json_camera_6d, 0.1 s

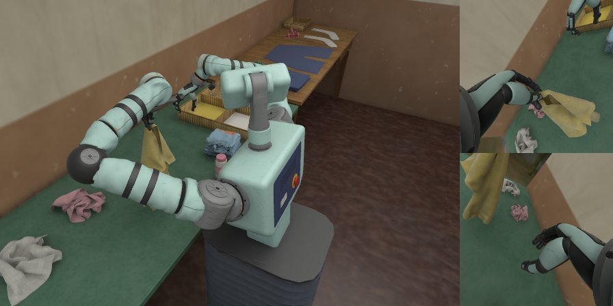R -177 -177 1342, -3 80 60, -98 11 -18, 40, tips 13 13 105, 18 65 105, 3 65 105. L -262 -87 1092, -2 80 60, 64 47 -61, 0, tips 14 -47 102, 19 -55 105, 4 -30 100. Base. Camera 1016, 2 -80 -60
{"right": {"position": [-0.177, -0.177, 1.342], "rotation": [0.211, 0.593, -0.777, -0.977, 0.106, -0.184], "gripper": 0.040, "thumb": [0.013, 0.013, 0.105], "index": [0.018, 0.065, 0.105], "middle": [0.003, 0.065, 0.105]}, "left": {"position": [-0.262, -0.087, 1.092], "rotation": [0.765, -0.377, 0.523, 0.644, 0.466, -0.606], "gripper": 0.000, "thumb": [0.014, -0.047, 0.102], "index": [0.019, -0.055, 0.105], "middle": [0.004, -0.030, 0.100]}, "base": [0.000, 0.000, 0.000]}

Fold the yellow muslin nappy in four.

{"right": {"position": [-0.160, -0.160, 1.365], "rotation": [0.236, 0.589, -0.773, -0.972, 0.130, -0.198], "gripper": 0.040, "thumb": [0.013, 0.013, 0.104], "index": [0.018, 0.065, 0.106], "middle": [0.003, 0.065, 0.105]}, "left": {"position": [-0.257, -0.089, 1.093], "rotation": [0.696, -0.415, 0.586, 0.718, 0.432, -0.546], "gripper": 0.000, "thumb": [0.017, -0.068, 0.089], "index": [0.017, -0.036, 0.098], "middle": [0.004, -0.029, 0.100]}, "base": [0.000, 0.000, 0.000]}
